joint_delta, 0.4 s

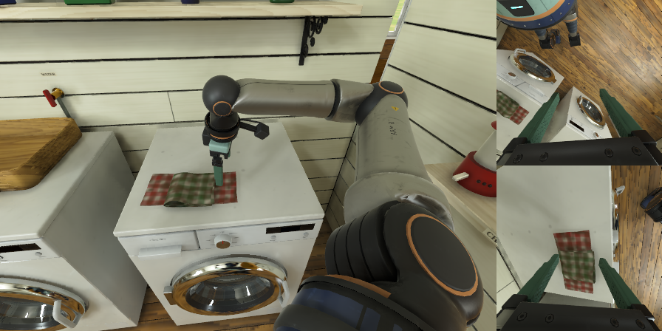R joints 113 74 -104 120 81 -91 14, 417 -365 1002, 26 -18 -95, -47 83 -29, 80. L joints 133 38 -96 98 127 -105 63, 368 162 1182, 0 0 -100, 0 100 0, 80. Torso joints 332. Camera 93 -67 1363, 49 -60 -63, -78 -63 0

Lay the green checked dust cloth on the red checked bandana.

R508539539337664477368500 L500501500500500500500500
